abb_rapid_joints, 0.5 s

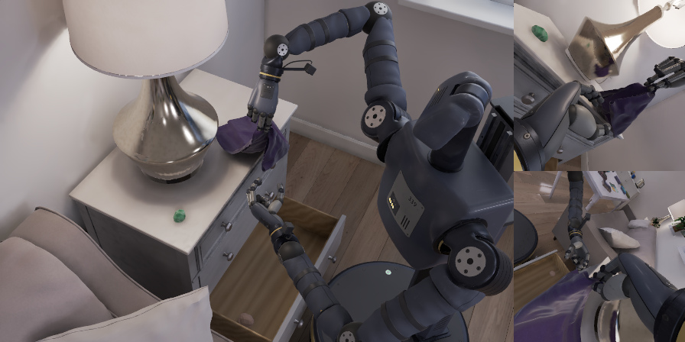R joints 42 117 -37 121 -41 59 115, 355 -391 943, 16 -8 -98, 42 91 0, 0, tips 17 42 124, 26 51 126, 6 46 124, -10 43 56, -22 42 51. L joints 46 3 -90 83 47 15 94, 363 -295 798, -49 -86 15, -87 49 -1, 44, tips 15 -17 124, 24 -77 125, 6 -76 125, -10 -41 66, -22 -39 60. Torso joints 532. Camera 692 661 2007, -19 -63 -75, -96 28 1
T_ROB_R: MoveAbsJ [42.5,117.4,-37.4,120.6,-41.4,59.0,115.4], vmax, fine, tool0;
T_ROB_R: g_MoveTo 0.0;
T_ROB_R: Set_thumb [17.2,41.6,123.7];
T_ROB_R: Set_index [26.1,50.9,125.9];
T_ROB_R: Set_middle [5.6,46.5,124.2];
T_ROB_R: Set_ring [-9.9,43.0,55.9];
T_ROB_R: Set_little [-22.0,42.0,51.0];
T_ROB_L: MoveAbsJ [46.5,3.1,-89.9,82.5,47.5,14.5,94.0], vmax, fine, tool0;
T_ROB_L: g_MoveTo 44.3;
T_ROB_L: Set_thumb [15.0,-17.1,124.3];
T_ROB_L: Set_index [23.8,-76.6,125.4];
T_ROB_L: Set_middle [6.4,-76.4,125.3];
T_ROB_L: Set_ring [-9.8,-40.6,65.7];
T_ROB_L: Set_little [-21.5,-39.2,59.8];
Set_torso [532.3];

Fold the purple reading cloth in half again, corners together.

T_ROB_R: MoveAbsJ [42.5,117.4,-37.4,120.5,-41.3,59.1,115.4], vmax, fine, tool0;
T_ROB_R: Set_thumb [19.6,72.1,107.7];
T_ROB_R: Set_index [17.9,32.8,117.6];
T_ROB_R: Set_middle [4.6,33.7,116.0];
T_ROB_R: Set_ring [-10.0,43.1,55.5];
T_ROB_R: Set_little [-21.6,42.0,51.1];
T_ROB_L: MoveAbsJ [58.2,-1.7,-102.5,71.3,46.9,32.1,114.0], vmax, fine, tool0;
T_ROB_L: g_MoveTo 44.6;
T_ROB_L: Set_thumb [14.6,-16.4,124.2];
T_ROB_L: Set_middle [6.6,-76.6,125.4];
T_ROB_L: Set_ring [-9.9,-40.1,66.1];
T_ROB_L: Set_little [-21.8,-39.5,59.3];
